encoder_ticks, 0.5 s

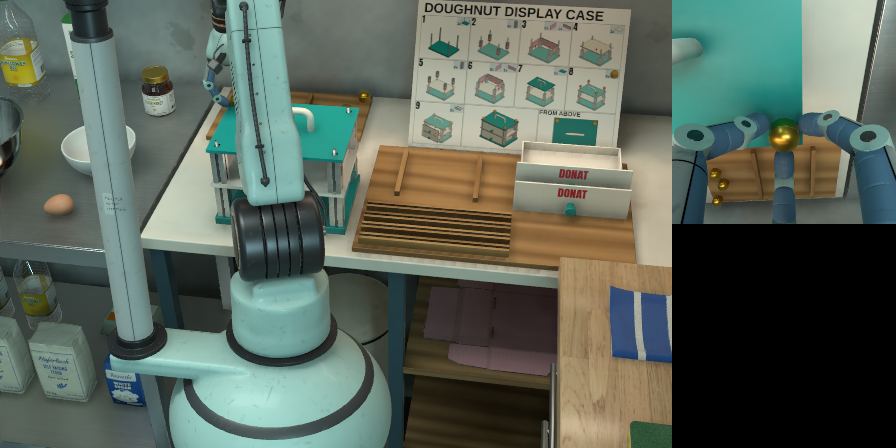R joints -22 23 89 -3 60 -32, 479 197 183, 0 1 -100, 56 83 1, 29, tips 0 -23 147, 19 11 146, -19 11 146. Torso joints 280. Base. Camera -1022 -283 1088, 77 15 -61, 17 -99 -3
1794,2309,3065,2014,2735,1681,29,0,-23,147,19,11,146,-19,11,146,280,0,0,2048

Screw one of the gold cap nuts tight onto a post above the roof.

1796,2309,3066,2017,2735,1650,20,0,-18,147,15,9,146,-16,9,146,280,0,0,2048
